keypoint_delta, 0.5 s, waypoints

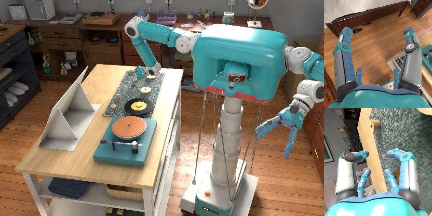R -215 960 1729, -67 50 54, -16 61 -77, 56, tips 0 -35 123, 34 0 123, 0 35 123, -34 0 123. L 342 652 705, -63 60 -48, -72 -69 9, 126, tips 0 73 123, 73 0 123, 0 -73 123, -73 0 123. Base. Camera 1026, -2 58 81, 100 3 0

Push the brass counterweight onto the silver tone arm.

R500489459520503513509497523t500500500i500500500m500500500r500500500 L500500500 B500500500
